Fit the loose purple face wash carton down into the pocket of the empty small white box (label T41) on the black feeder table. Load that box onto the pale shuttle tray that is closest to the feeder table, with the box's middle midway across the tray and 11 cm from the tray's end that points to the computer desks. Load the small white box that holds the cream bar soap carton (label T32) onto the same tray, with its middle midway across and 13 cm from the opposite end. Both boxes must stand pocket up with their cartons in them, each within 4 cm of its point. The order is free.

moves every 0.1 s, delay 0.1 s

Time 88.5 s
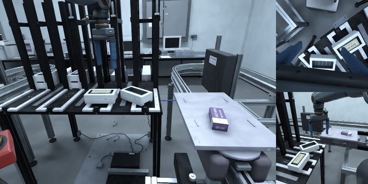C521 R461538439500600500434500575128e389454363

hold
R502501502500502499500
R505504505500504498500
R509508509500507496500
R512511513500511494500
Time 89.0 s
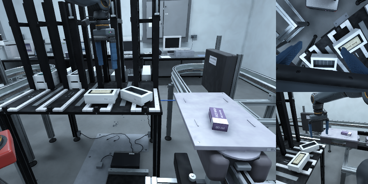C521 R463539441502600500437501578128e390454364

R515514516500513493500
R517516517500515492500
R518516517501516491500
R517517517501516491500
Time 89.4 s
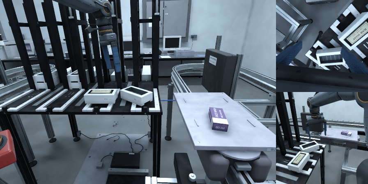C521 R469545447512599498455508589128e393456369

R517517517500516491500
R517518516500516491500
R517518515501516491500
R518518515501516491500
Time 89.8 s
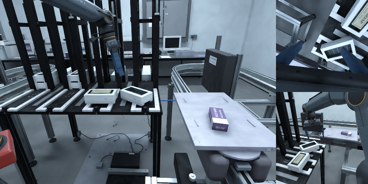C521 R477553454524597493479512597128e397459376

R517518515500516491500
R515519515500516491500
R514519516501516491500
R515520515501516491500
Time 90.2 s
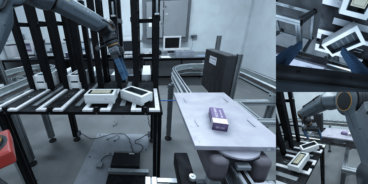C521 R484561460533593486504513599128e401464386

R515520516500516491500
R515519516500515491500
R515518515500515491500
R514518514500516491500
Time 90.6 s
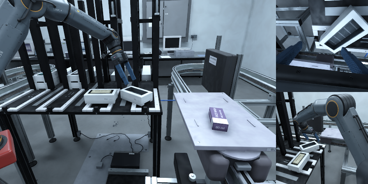C521 R490569467541588477529511595128e406472397

R514520514500516491500
R514521514501516491500
R513521513501515491500
R512521512500515492500
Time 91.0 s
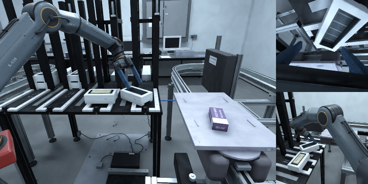C521 R496578472545583467553506585128e412484409

R510518510500513493500
R509515508500510494500
R505508505500506496500
R503505503500504498500
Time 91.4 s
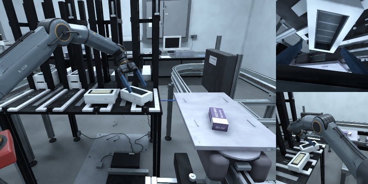C521 R500585476546579458567500574128e416497419

R502503501
R501501501500500499500
hold
hold
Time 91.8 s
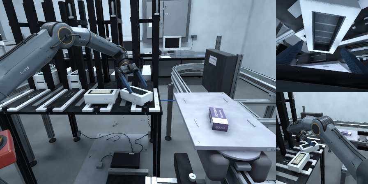C521 R501586477546578457569499573128e417500421

hold
R501497500
R501496500
R499506500499500500500
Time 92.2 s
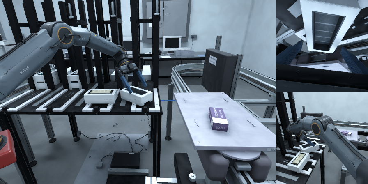C521 R501585477546578457569499573128e417500421

R498518501
R498522502
R498519501
R499514501
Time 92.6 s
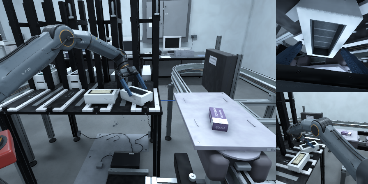C521 R500591478546577456569500573128e417502422

R500510500
R500506500
hold
hold
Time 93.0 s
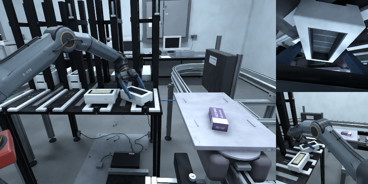C521 R500595478546577456569500573128e418504423

R500499500500500501460
R500500500500500500460
R500500500500500500460
hold
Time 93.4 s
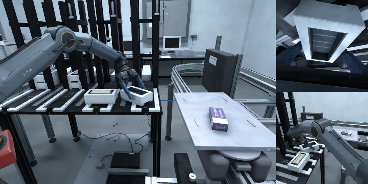C521 R500595478546577456569500573116e418504423

R501499500500500500460
R501499500500500500490
R501498500500500500490
R502493499500500500490
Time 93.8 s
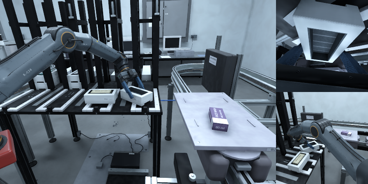C521 R500595478546578456569500573110e418504423

R506486498
R510476495
R514469493
R520464491
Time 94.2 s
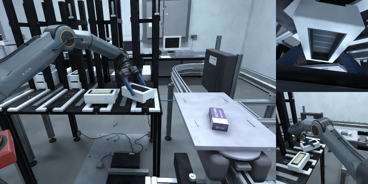C521 R503588476546578456569500573110e418503422

R525464489
R525468488
R521475490
R515484493
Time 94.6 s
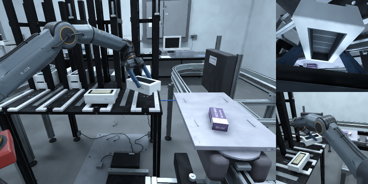C521 R513574472545578457569500573110e422500418

R510489496
R504494498
hold
hold
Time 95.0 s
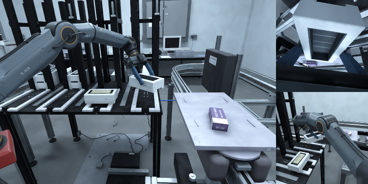C521 R517571470546578456569500573110e423500416

R500500500
R501500500
R508500497501498500500
R517499493501496500500
R529498488500493500500
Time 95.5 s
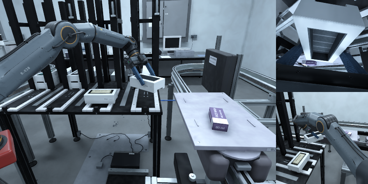C521 R519571469547578458567500574110e424499416

R538499485500491500500
R546499481500490500500
R549498481500488500500
R549498480500488499500
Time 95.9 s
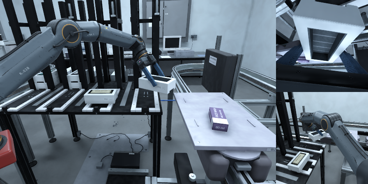C521 R536570462551578464557500582110e429498410

R549497479500488499500
R550497479501488500500
R550498480500488500500
R549498479500488499500
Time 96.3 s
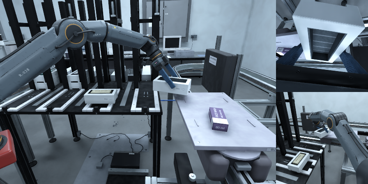C521 R557570452557578474542500591110e437498403

R548498479500488499500
R548496478501488499500
R549497480501487500500
R549497480500488500500
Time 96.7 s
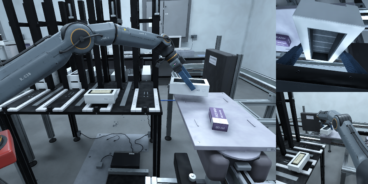C521 R577569443561578484525500597110e446502396

R547499481500488499500
R538508485500490499500
R528517488500493499500
R516523494
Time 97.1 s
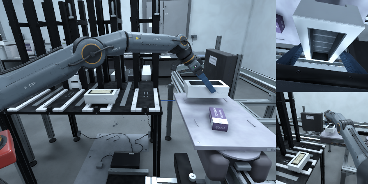C521 R595571435562578494509500600110e457514390

R505519498
R500514500
R499511500500500500518
R499506500
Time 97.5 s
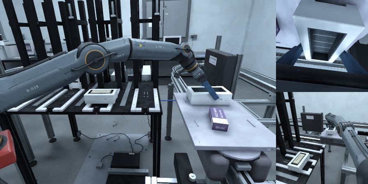C521 R598579434563577495507500600110e459519389

hold
hold
hold
hold
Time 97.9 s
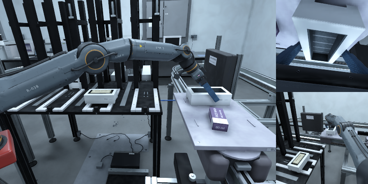C521 R598580434563578495507500600128e459519389

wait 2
R494492500
R487484500
R480472499
R477469497500499500500
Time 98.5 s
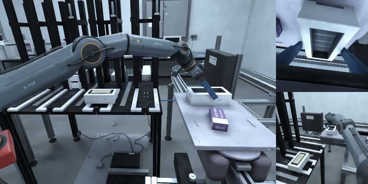C521 R594575434563577495507500600128e457513389

R479470490500493500500
R486479483500487501500
R493486476500483502500
R497490475499481502500
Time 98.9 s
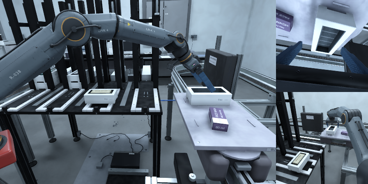C521 R587564429563577503495500600128e448495383

R498492472499481501500
R498494472500482501500
R498496471500481501500
R498499471499481501500
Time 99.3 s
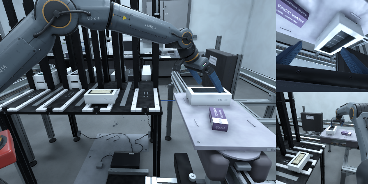C521 R585561418559578520468501595128e446486371

R497501471499481501500
R497502472499481501489
R498504472500481501500
R498507473500481501481
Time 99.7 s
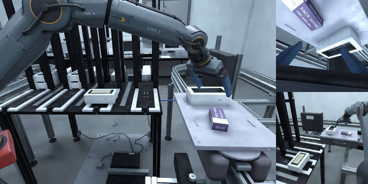C521 R584562405551579534443502582128e447484361

R498510472499481501500
R497511473499481501492
R497513472499481501500
R497514472500481501492
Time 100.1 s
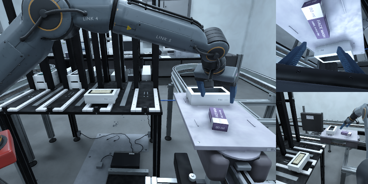C521 R583566394538580546422501563101e451488352

R497515473500481501500
R497514474499483501496
R497512478499486500500
R497509483500489500500
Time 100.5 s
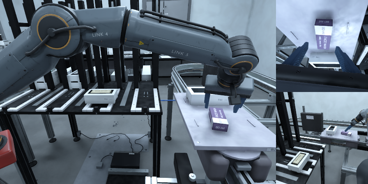C521 R581572382524581553409501541089e459497345

R498506489500492501500
R499504494
R499502497500498500500
R500500498500499500503
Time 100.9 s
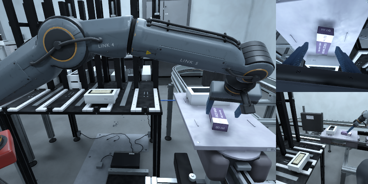C521 R581574378519581555405500531089e463503341

R501500500500500500500
hold
hold
R500500500500500500495
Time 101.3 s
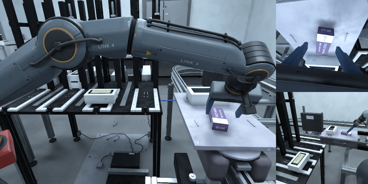C521 R581574378519581556405501531092e463503341

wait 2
R499503506500500500505
R498507511500500500490
R499510513500500500497
R501509511
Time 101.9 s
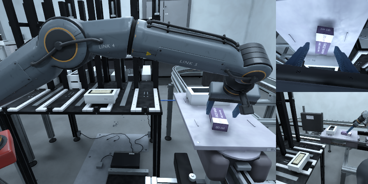C521 R580576381518581556405500531082e463503342

R501509509
R501507506500500500496
R501504503
hold
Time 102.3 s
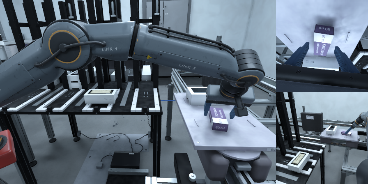C521 R581579384518581556405500531084e464504344

R500500500500500500506
R500500500500500500460
R500500500500500500460
R500499500500500500460
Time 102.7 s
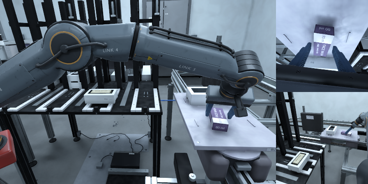C521 R581580385518581556405500531059e464505344

R500500500500500500490
R500498500500500500490
R500492500500500500490
R500483501
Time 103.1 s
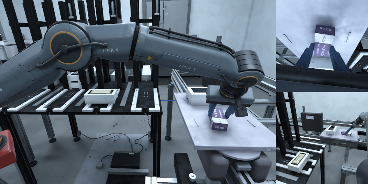C521 R581579385518581556405500531051e464505344

R501473505
R502466511
R503467516
R503473518
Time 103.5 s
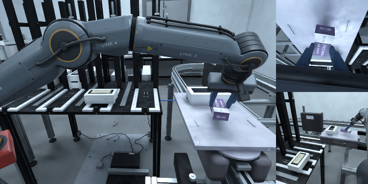C521 R582567388518581555405500531050e463503345

R502482515
R501488509
R500493504
hold
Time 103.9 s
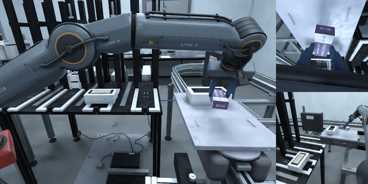C521 R583561393518581555405500531050e464505348

hold
hold
R501495504501503500500
R502489508500506500500
R502482512500510500500
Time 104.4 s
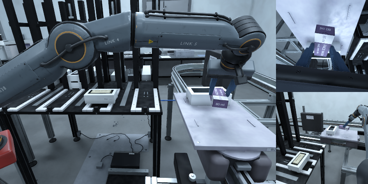C521 R583559394520581556406500534050e464505348

R503480515500513500500
R503478518500516500500
R504479520500518500500
R504481521500518500500
